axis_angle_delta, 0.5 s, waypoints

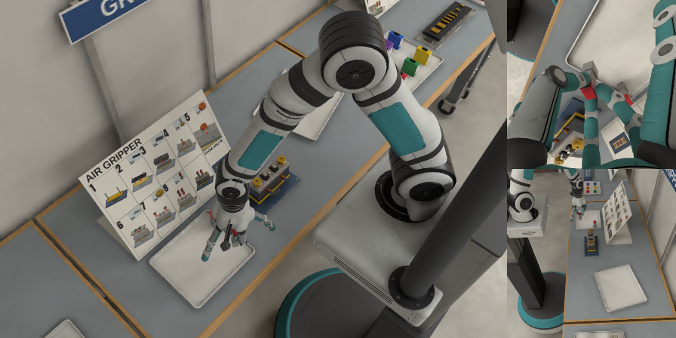R 361 259 126, 0 1 -100, 93 -36 0, 14, tips 0 -16 146, 95 -31 142, 9 8 144, -11 14 147, -95 -31 142. Base. Camera -55 656 1217, 38 -43 -81, -74 -67 1

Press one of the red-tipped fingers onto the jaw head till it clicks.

position: 4.0 -13.3 4.6; rotation: -0.04 0.02 1.00 11.3; gripper: 0.0; thumb: 0.0 2.1 -1.4; index: -0.3 0.1 0.2; middle: -1.1 -0.8 -0.7; ring: 1.5 -2.2 -1.7; little: 0.6 0.2 0.2
